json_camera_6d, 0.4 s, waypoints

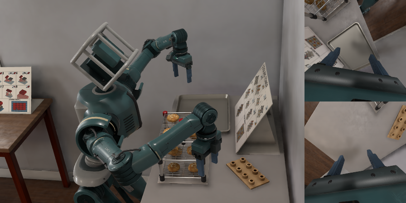R 190 219 1345, 11 86 49, 65 -44 62, 70. L 147 -118 1916, 11 87 48, -58 -34 74, 89. Base. Camera 1127, -11 -87 -49
{"right": {"position": [0.190, 0.219, 1.345], "rotation": [-0.752, -0.249, 0.610, 0.650, -0.436, 0.623], "gripper": 0.070}, "left": {"position": [0.147, -0.118, 1.916], "rotation": [-0.808, 0.362, -0.465, -0.578, -0.335, 0.744], "gripper": 0.089}, "base": [0.000, 0.000, 0.000]}

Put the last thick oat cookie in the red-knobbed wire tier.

{"right": {"position": [0.190, 0.219, 1.345], "rotation": [-0.752, -0.249, 0.610, 0.649, -0.437, 0.623], "gripper": 0.070}, "left": {"position": [0.150, -0.122, 1.921], "rotation": [-0.806, 0.365, -0.467, -0.582, -0.337, 0.740], "gripper": 0.089}, "base": [0.000, 0.000, 0.000]}
